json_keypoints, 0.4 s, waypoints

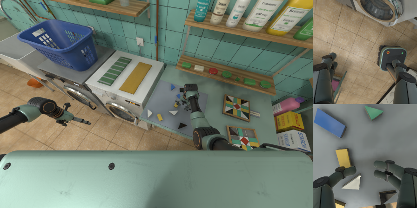R 530 -215 40, -1 0 -100, -53 -85 0, 35, tips 0 -27 129, 12 26 130, -12 26 130. L 346 512 156, 0 0 -100, 0 -100 0, 126, tips 0 75 145, 12 -74 147, -12 -74 147. Base. Camera 120 2 801, 50 0 -87, 0 -100 0
{"right": {"points": [530.9, -214.5, 160.1, 544.6, -191.0, 40.0, 515.2, -238.0, 40.3], "thumb": [0.0, -26.6, 129.3], "index": [11.5, 25.9, 130.5], "middle": [-11.5, 26.1, 130.4]}, "left": {"points": [346.3, 512.2, 276.4, 346.0, 438.9, 156.6, 346.1, 585.0, 156.3], "thumb": [0.0, 75.1, 145.4], "index": [11.5, -74.1, 146.5], "middle": [-11.5, -74.1, 146.5]}, "base": [0.0, 0.0, 0.000]}

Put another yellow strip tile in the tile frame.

{"right": {"points": [567.4, -174.3, 148.7, 581.4, -150.5, 28.7, 553.7, -198.3, 28.8], "thumb": [0.0, -26.4, 129.5], "index": [11.5, 26.0, 130.2], "middle": [-11.5, 26.3, 130.1]}, "left": {"points": [346.5, 512.3, 276.2, 346.2, 439.0, 156.4, 346.3, 585.1, 156.1]}, "base": [0.1, 0.0, 0.000]}
